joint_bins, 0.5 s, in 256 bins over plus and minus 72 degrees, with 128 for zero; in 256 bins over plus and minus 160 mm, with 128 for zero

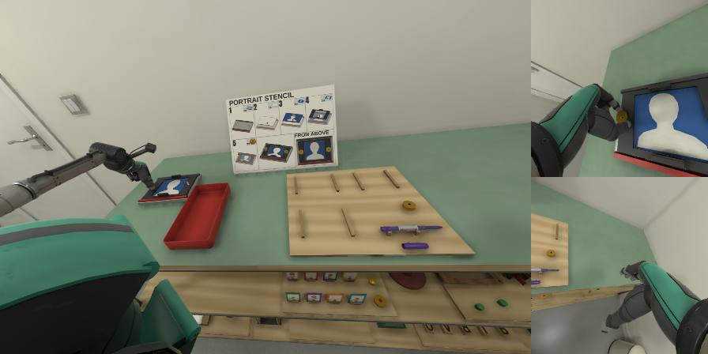R joints 95 52 -49 112 -113 102 -132, 532 -199 242, 0 0 -100, 100 0 0, 96, tips 15 -12 123, 21 106 124, 4 106 125, -13 107 122, -28 104 102. L joints 97 118 -92 80 72 -52 37, 254 809 38, 0 0 -100, -39 -92 0, 10, tips 20 -29 124, 15 -63 125, 7 -45 63, -10 -43 56, -22 -42 51. Torso joints 171. Base. Head 41 26. Camera 167 60 409, 56 59 -58, 64 -76 -14

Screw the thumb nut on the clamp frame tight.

128 128 128 128 128 128 128 255 128 128 128 128 128 128 128 128 128 128 128 128 128 128 128 130 129 127 125 138 132 109 0 126 128 128 129 129 127 128 128 128 128 128 128 128 128 128 128 128 128 128 128 128
